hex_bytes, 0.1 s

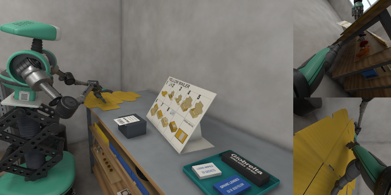R -342 435 1290, 48 82 31, -56 1 83, 96, tips 15 -36 106, 21 129 107, 4 131 108, -13 131 105, -30 124 85. L -402 529 1638, 43 81 -40, -59 59 55, 28, tips 57 -104 74, 26 -140 101, 4 -153 102, -18 -144 98, -40 -123 85. Base. Camera 1224, 1 29 96, 100 -4 0

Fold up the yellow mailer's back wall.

80780880380080080000080080080080080080080080080080080080080080080081E78286280682F831B63800800800800800800800800800800800800800800800800800800
